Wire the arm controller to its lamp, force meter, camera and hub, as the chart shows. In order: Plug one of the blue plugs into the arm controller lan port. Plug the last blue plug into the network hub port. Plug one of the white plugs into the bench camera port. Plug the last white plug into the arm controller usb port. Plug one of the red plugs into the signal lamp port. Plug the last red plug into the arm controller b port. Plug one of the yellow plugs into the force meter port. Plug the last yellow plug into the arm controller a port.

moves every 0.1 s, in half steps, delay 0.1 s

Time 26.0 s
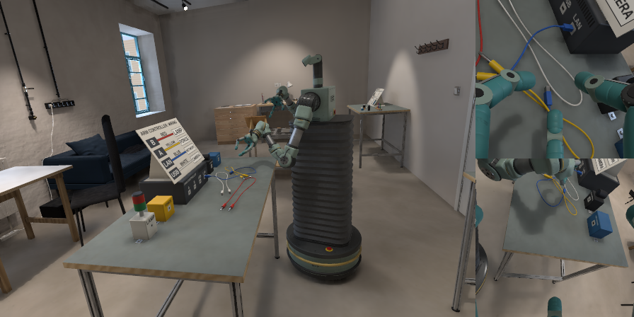C516 R561558766457549424413499549142t500418647i571541647m429541647e627579837 L495608655434549443436423508045t500531647i526485647m474485647e567627650

L497502498504496501500t500494500i495502500m505503500
L492508497510490500500t500490500e498502529
L483516492518480499500t500495500i495503500e497504556
L475526490527470498500t500495500i495503500m505503500e491500579
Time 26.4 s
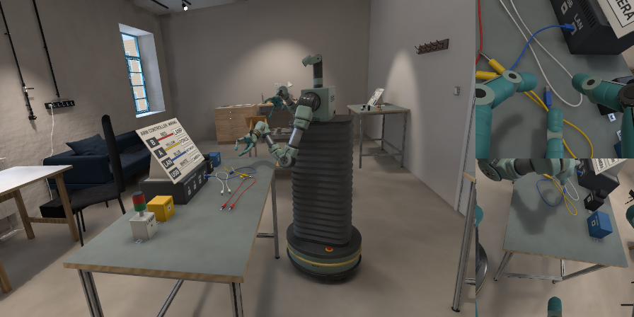C516 R562558766457549424413499549142t500418647i571541647m429541647e627579837 L494609655435550442436423505038t500526647i524486647m477487647e567627651

L466534488535462497500t500499500i499501500m501501500e479492588
L460540486541456496500t500492497i490505496m510505496
L457544484544452496500t500498500i498501500m502501500
L455546483545450497500t500493498i490506496m510505496
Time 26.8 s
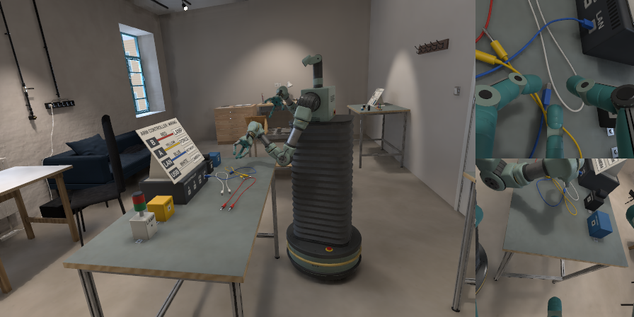C516 R561558766457549424413499549142t500418647i571541647m429541647e627579837 L489615654448561441437426479028t500521646i519489646m481489646e564627665

L456546481547448496500t500503501i502499501m498499501
L458546482547450496500t500502501i502499501m498499501
L461542485542454498500
L464536487537460498500
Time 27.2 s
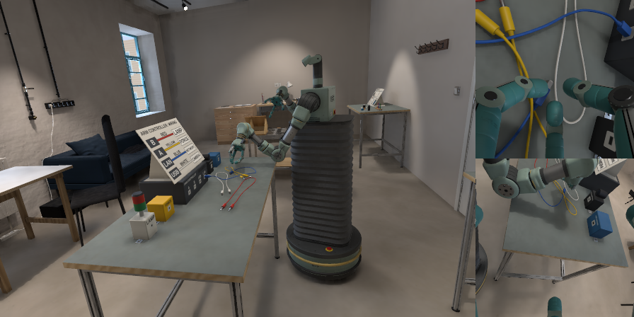C516 R561558766457549424413499549142t500418647i571541647m429541647e627579837 L482623651467578446447438443021t500519646i515491645m485491645e556621676

L473528489528470499500
L482518491521478499500
hold
L497502498
